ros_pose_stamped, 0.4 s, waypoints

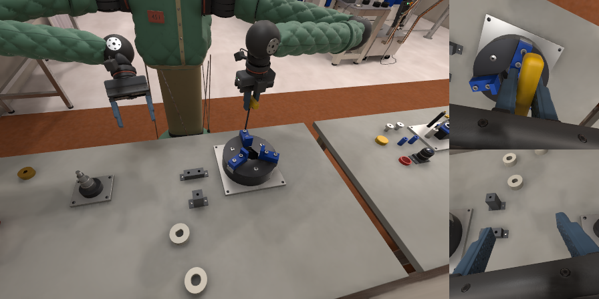R 652 -70 230, 75 22 -62, 28 -96 0, 80. L 590 284 228, 0 0 -100, -27 96 0, 17. Camera 1131 113 648, -64 12 -76, 11 99 6
right_pose: {position: {x: 0.6516, y: -0.0696, z: 0.2302}, orientation: {x: -0.892, y: -0.126, z: -0.430, w: 0.060}}
right_gripper: {position: 0.0802}
left_pose: {position: {x: 0.5896, y: 0.2844, z: 0.2277}, orientation: {x: 0.137, y: -0.991, z: 0.000, w: 0.000}}
left_gripper: {position: 0.0173}

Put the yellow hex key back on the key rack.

right_pose: {position: {x: 0.6519, y: -0.0697, z: 0.2299}, orientation: {x: -0.892, y: -0.126, z: -0.430, w: 0.060}}
left_pose: {position: {x: 0.6133, y: 0.2644, z: 0.2517}, orientation: {x: 0.209, y: -0.978, z: 0.002, w: 0.001}}
left_gripper: {position: 0.0000}
